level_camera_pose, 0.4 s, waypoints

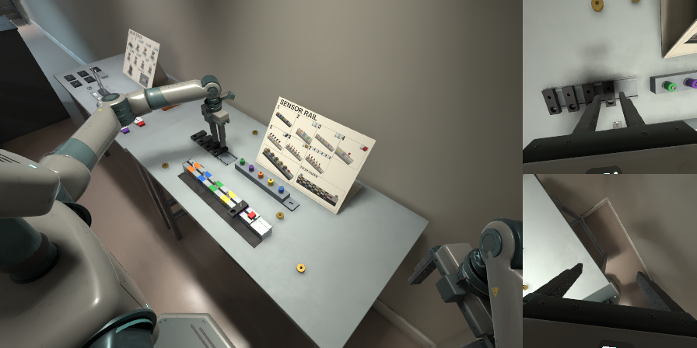R 328 570 167, 0 100 0, 7 0 -100, 128. L -197 741 935, 0 100 -1, 70 -1 -71, 44. Base. Camera 814, -1 71 70, 100 1 0
R582642292500600500507500400128 L451685484500600499570499429044 B500500500

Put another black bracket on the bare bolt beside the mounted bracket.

L451697484500600500570500429044
